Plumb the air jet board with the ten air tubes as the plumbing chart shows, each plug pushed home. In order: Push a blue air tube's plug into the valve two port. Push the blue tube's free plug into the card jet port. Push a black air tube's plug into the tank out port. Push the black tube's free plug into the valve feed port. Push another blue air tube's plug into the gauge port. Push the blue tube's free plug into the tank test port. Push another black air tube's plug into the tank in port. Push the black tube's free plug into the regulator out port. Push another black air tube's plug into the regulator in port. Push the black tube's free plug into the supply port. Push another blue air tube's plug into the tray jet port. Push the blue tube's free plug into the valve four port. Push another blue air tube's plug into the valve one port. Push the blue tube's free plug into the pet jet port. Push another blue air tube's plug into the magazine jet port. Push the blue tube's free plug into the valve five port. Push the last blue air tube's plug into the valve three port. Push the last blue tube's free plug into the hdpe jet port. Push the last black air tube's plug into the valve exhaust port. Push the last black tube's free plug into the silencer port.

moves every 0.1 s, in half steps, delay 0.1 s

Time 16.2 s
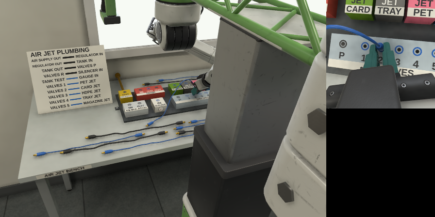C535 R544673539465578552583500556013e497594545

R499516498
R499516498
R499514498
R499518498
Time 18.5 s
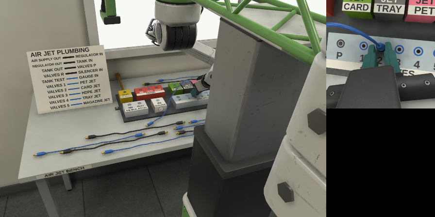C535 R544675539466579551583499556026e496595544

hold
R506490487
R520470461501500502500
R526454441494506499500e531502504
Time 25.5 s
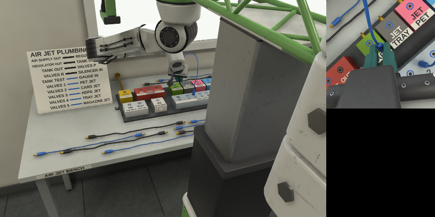C535 R522664560515573567598500479013e436604493

R485526517512496500500
hold
hold
hold
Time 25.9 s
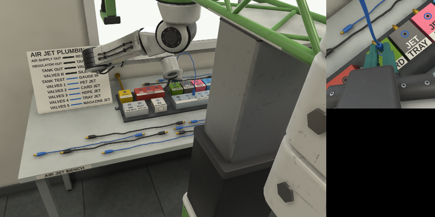C535 R520668564514567573598500481013e436608490

hold
hold
hold
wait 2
R500504500
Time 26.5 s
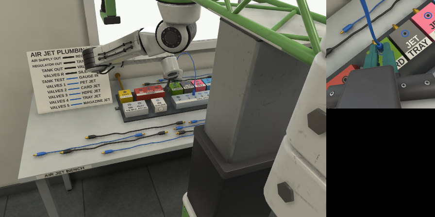C535 R520668564514567573598500481013e436608490

R499510498
R499512498
R500510500e500502500
R500510500e501502502
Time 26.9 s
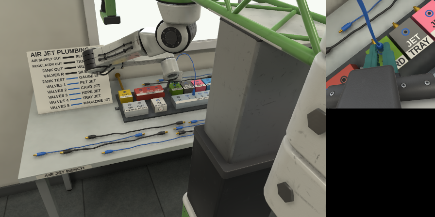C535 R519670564514567573598500481013e436609489

R500512500e502504499
R500514500e502506499
R500514500499500498500e502504499
R500514500
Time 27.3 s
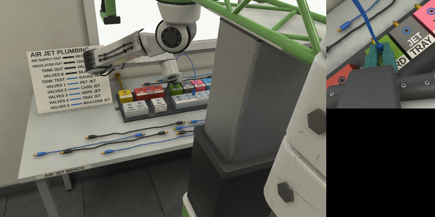C535 R519672564514566573598500481013e436610489

R500516500
R500518500
R502518499
R502518499
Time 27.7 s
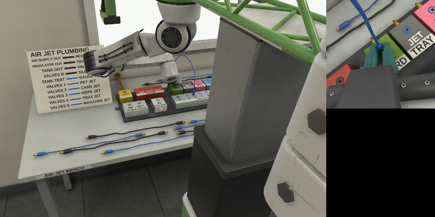C535 R519674564514566574598500481013e437611488

R502522499
R500500500500500500500
R502500499497500499500
hold
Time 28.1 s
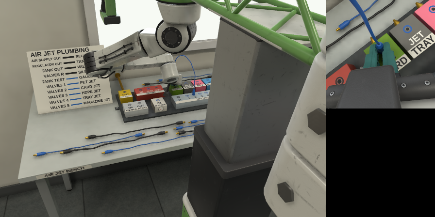C535 R519674564514566574598500481013e437611488

hold
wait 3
R501498497498500501500
hold
hold
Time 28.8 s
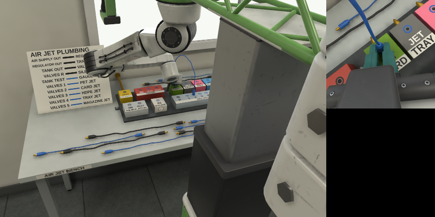C535 R519674564514567573598500481013e437611489

R502498499499502498514
R502498499499500498508
R502498499500500500500
hold
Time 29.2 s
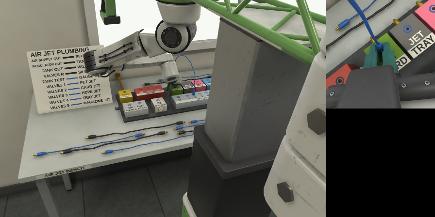C535 R519674564514567573598500481013e437611489

hold
hold
R498496494
R492482469
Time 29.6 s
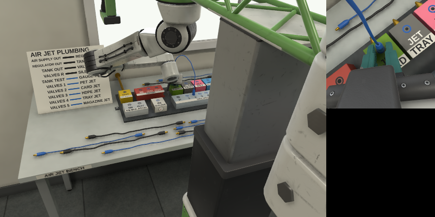C535 R519674563514567573598500481021e437610488

R487462446
R487434446496504500500e467448481
R488414463489508502504e465418508
R482404478483514503500e467378530
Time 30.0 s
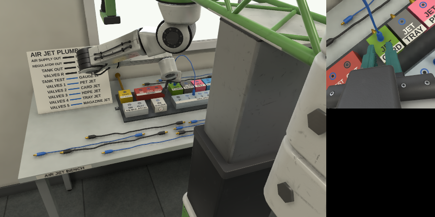C535 R517661553516569570598500478021e431601485

R477408486478518507500e469356534
R484438494484512505500e481414512
R497474499494506502497e494502483
Re500552467
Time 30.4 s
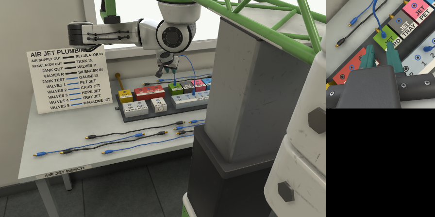C535 R514649551519577561595500470025e426585486

Re503560463
R500500500e505558464
R478494495489508505500e495512470
R445480488470524512500e478422488
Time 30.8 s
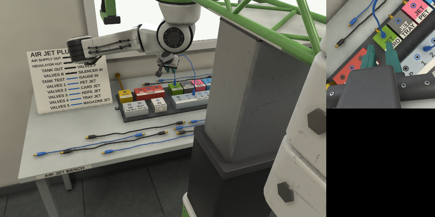C535 R512648551520579558595500468022e427594479

R441474490468528513500e476398499
R467482497483516506500e490456495
R493496500494504502505e500520488
R500500500498500501503e503542486
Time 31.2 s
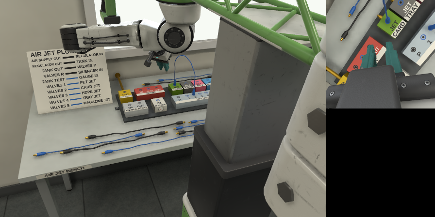C535 R505645549521588543590500456022e424584478

R478500495490510506500e500504493
R441498485471526518504e490452504
R419496485459536526500e496456517
R421496491457540529500e505478535
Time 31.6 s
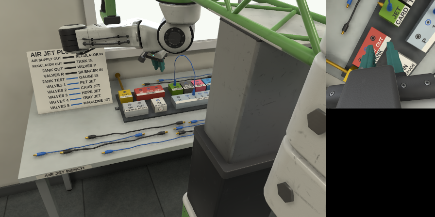C535 R494645547516595525582501443026e423580478

R434500504459540533500e517500560
R448504519462540538500e527492587
R468508544466540540500
R484512569468542544504
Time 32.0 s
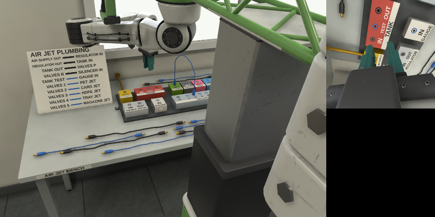C535 R483645551495600496562500422026e429577495

R496526583472540546500
R501544587475540547500
R501564577479540549500
R506578565483542551500
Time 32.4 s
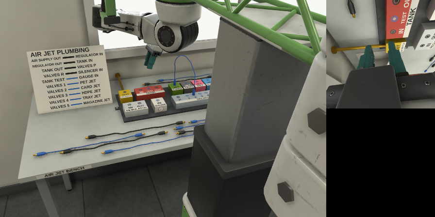C535 R482654568461590483537499407030e448575524

R506588558488542552500e623532590
R505590556493540552505
R499584548496534543500
R493576530499524532500
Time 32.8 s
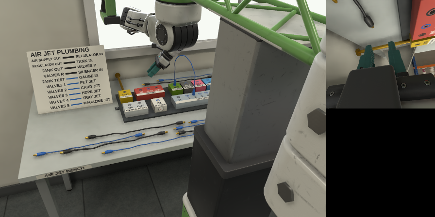C535 R483673579429570492511499401032e473585539

R489552516502514518500
R495524508503508508497
R499504503501504502500
hold
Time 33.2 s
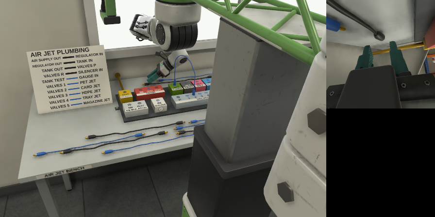C535 R481679581423564497504500400035e478590540

hold
hold
hold
R494514499502498499495
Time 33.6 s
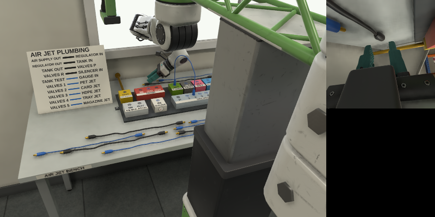C535 R482679581423564497504500400032e478590540

R488526500502496499500
R486528500500496500500
R488524500
R494516499
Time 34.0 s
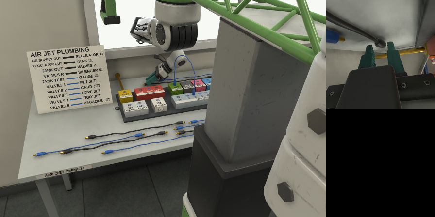C535 R479685581424564495506500400027e479594539

R499504498502500499474
hold
hold
hold
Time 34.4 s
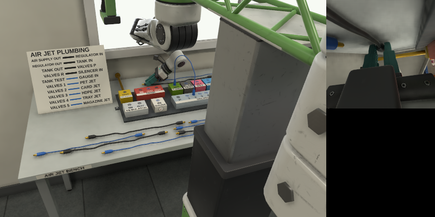C535 R479686581424565496506501400015e478594539

R503494501500498500500
R515472505501494490500e490476504
R531448511502488477500e475458502
R548438519504480462500e460456492
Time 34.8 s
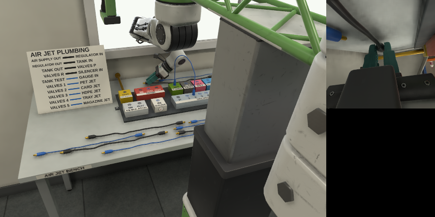C535 R482680582429570493511501401015e476589540

R564440523507476451500e455470486
R572444523511474446500e456480483
R575450521514472444500e457490480
R577464520517470444500e458504475
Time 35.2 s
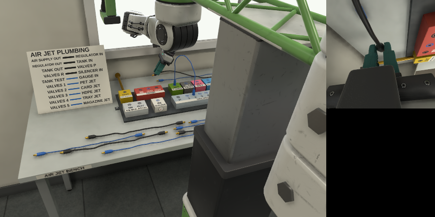C535 R497668587461592489529501404015e467584536

R573478515520472445500
R549488495522472446500
R520496468525472446500
R492498446529472449500
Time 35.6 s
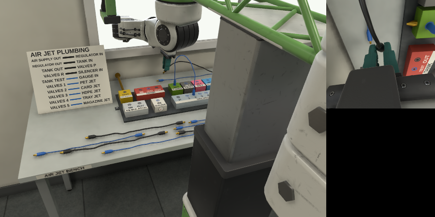C535 R507665586500600501548501413015e453591524

R478500431530472450500e392562348
R469500420529472453500
R469500413530474457500
R467498414530476462500
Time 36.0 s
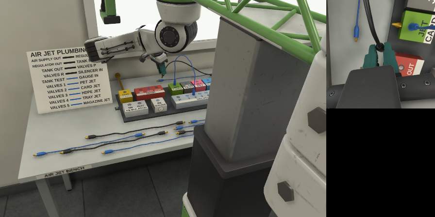C535 R501665570530592526565500424015e434605489

R468500419530478465500e476554309
R473512434525482472500e498540343
R483526454519488481500e513536385
R491524475511494491500e515526438
